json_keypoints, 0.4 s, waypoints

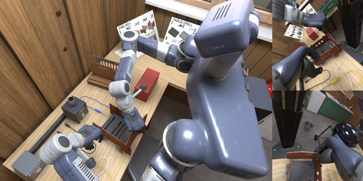R 231 71 1070, -3 -9 -100, -75 66 -3, 0, tips 14 44 123, 23 48 125, 5 49 124, -10 42 56, -21 41 51. L 386 204 1091, -1 0 -100, 31 95 0, 22, tips 15 -28 124, 24 -66 125, 6 -65 125, -10 -40 66, -22 -39 59. Base. Camera 210 400 1793, 9 -60 -80, -97 -25 8
{"right": {"points": [235.6, 82.1, 1189.9, 238.9, 64.6, 1070.8, 223.9, 77.8, 1070.1], "thumb": [14.4, 43.8, 123.5], "index": [23.5, 48.4, 125.1], "middle": [4.6, 49.0, 124.1], "ring": [-9.6, 42.2, 56.3], "little": [-21.4, 40.8, 51.0]}, "left": {"points": [386.9, 204.7, 1210.8, 392.8, 224.5, 1090.8, 379.9, 184.4, 1090.9], "thumb": [14.6, -28.1, 124.1], "index": [23.9, -65.6, 125.0], "middle": [5.9, -64.7, 124.8], "ring": [-9.9, -40.4, 66.1], "little": [-21.7, -39.1, 59.3]}, "base": [0.0, 0.0, 0.000]}

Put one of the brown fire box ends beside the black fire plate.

{"right": {"points": [235.9, 81.6, 1176.5, 238.9, 64.0, 1057.4, 224.1, 77.3, 1056.7], "thumb": [18.4, 59.8, 116.5], "index": [20.5, 37.4, 120.1], "middle": [4.9, 42.1, 120.3], "ring": [-10.6, 43.2, 55.3], "little": [-21.4, 41.8, 51.0]}, "left": {"points": [386.8, 204.4, 1210.9, 392.6, 224.2, 1090.8, 379.8, 184.5, 1090.9], "thumb": [14.7, -27.8, 124.0], "index": [23.9, -65.7, 125.0], "middle": [5.9, -64.8, 124.8], "ring": [-9.9, -40.6, 65.4], "little": [-21.4, -39.2, 58.9]}, "base": [-0.2, -0.1, 0.000]}
